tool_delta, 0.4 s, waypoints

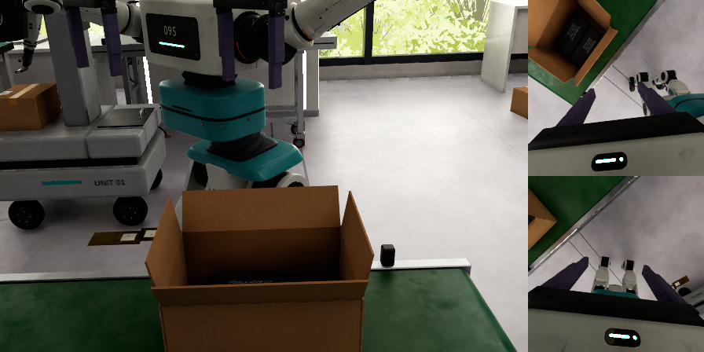R -349 211 1091, 0 100 0, -71 0 70, 128. L -31 212 931, -2 100 -3, -76 1 65, 100. Camera 1329, -1 40 92, 100 4 0

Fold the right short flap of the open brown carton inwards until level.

R500500500 L510413538506513476421
